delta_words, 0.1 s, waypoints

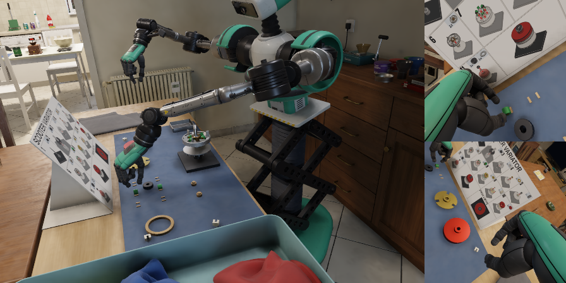R -321 310 1281, 0 100 0, -60 0 -80, 7, tips 15 31 124, 15 63 125, 6 43 74, -10 40 66, -21 39 59. L -274 516 840, 6 100 2, 94 -6 34, 8, tips 16 -30 125, 16 -63 125, 6 -44 74, -10 -40 66, -21 -39 60. Base. Camera 572, -3 43 90, 100 6 0

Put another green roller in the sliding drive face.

R left 1 tipaway 0 close 1t500500500i500499500m500500500r500499498l499500499 L down 4 tipaway 0 open 3t499502500i499498500m500500499r500500500l500500500 B500500500
